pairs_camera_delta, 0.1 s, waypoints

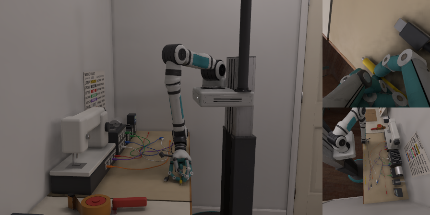R 92 346 1346, -3 84 -54, 62 44 65, 23, tips 0 26 112, 9 -3 133, -15 -18 77, -6 8 133, -27 -8 147. Base. Camera 561, 0 -99 -15

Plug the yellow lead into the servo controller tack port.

position x=+0 y=-18 z=-3 rotation rx=+0.1 ry=+0.6 rz=+0.1 thumb thumb_x=+0 thumb_y=+2 thumb_z=-4 index index_x=-2 index_y=+2 index_z=-1 middle middle_x=+1 middle_y=+1 middle_z=+9 ring ring_x=+1 ring_y=-1 ring_z=-1 little little_x=+0 little_y=+0 little_z=+0 | base forward=+0 left=+0 turn_left=+0.0
